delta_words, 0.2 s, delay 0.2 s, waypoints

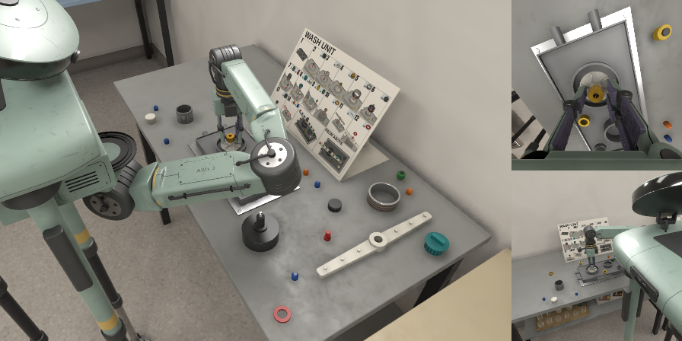R -78 748 934, 0 100 0, 98 0 19, 34. Base. Camera 824, 0 69 72, 100 0 0

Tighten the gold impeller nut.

R down 1 ccw 47 B499500500
